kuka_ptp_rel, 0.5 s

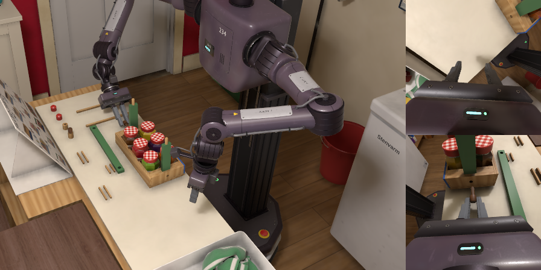R joints 80 70 -121 104 -22 33 -144, 394 -175 42, 0 80 -60, 100 0 1, 15. L joints 121 79 -129 116 -73 10 -104, 393 330 139, 0 -18 -98, -76 -63 11, 55. Torso joints 692. Base. Camera 1030 1237 1280, -44 -63 -64, -85 53 7

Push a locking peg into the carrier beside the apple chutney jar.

R: PTP_REL {A1 2.04, A2 -0.87, A3 -3.08, A4 0.62, A5 2.35, A6 -0.08, A7 1.63}
R: GRIP(0.0)
L: PTP_REL {A1 0.31, A2 0.09, A3 0.19, A4 0.16, A5 -0.43, A6 0.17, A7 0.11}
SET_torso({t1 -2.3})
